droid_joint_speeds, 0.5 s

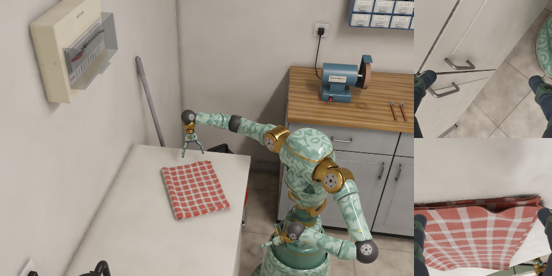R joints 2 76 29 89 -81 107 19, 321 -428 941, 14 40 -91, -95 32 0, 83, tips 0 -49 97, 0 46 97. L joints 32 61 -54 135 52 -58 48, 309 91 786, 28 -50 -82, -90 16 -40, 70, tips 0 41 97, 0 -40 97. Torso joints 300. Camera 1179 923 2169, -46 -67 -58, -82 57 -1

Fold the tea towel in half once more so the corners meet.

[-0.12, 0.00, 0.09, 0.09, 0.02, -0.01, -0.04, 0.04, 0.000, 0.006, 0.000, 0.000, -0.005, 0.000, 0.00, 0.00, 0.00, 0.01, 0.00, 0.00, 0.00, 0.16, 0.000, 0.000, 0.000, 0.000, 0.000, 0.000, -0.002]
